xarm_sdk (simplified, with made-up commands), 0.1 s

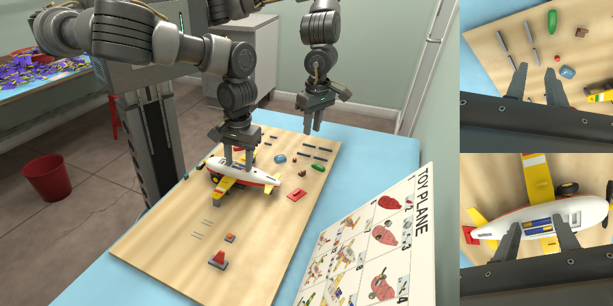R 484 7 888, -1 0 -100, -92 -40 1, 49. L 524 262 918, 0 0 -100, -12 -99 0, 27. Camera 986 -390 1364, -67 49 -56, 62 79 -4
right.set_servo_cartesian([483.8, 6.7, 888.2, 179.3, 0.2, -66.7])
right.set_gripper_position(380)
left.set_servo_cartesian([524.0, 262.0, 918.2, 179.7, 0.1, -7.1])
left.set_gripper_position(211)

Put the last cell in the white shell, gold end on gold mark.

right.set_servo_cartesian([478.2, 2.1, 896.7, 179.4, 0.2, -63.7])
left.set_servo_cartesian([523.5, 261.8, 918.8, 179.8, 0.0, -7.1])
